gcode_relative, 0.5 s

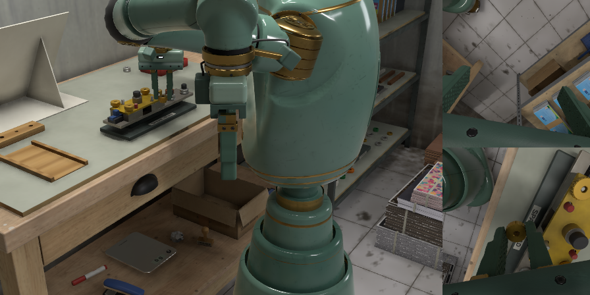R 358 -91 114, 1 0 -100, 100 1 1, 24. L 184 577 276, 0 0 -100, 0 100 0, 110. Base. Camera 181 1317 638, 2 -90 -43, -100 -1 -1

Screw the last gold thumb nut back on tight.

T1 G91 G1 X9.0 Y-18.5 Z12.7 A-0.2 B0.1 C53.3 S12.5
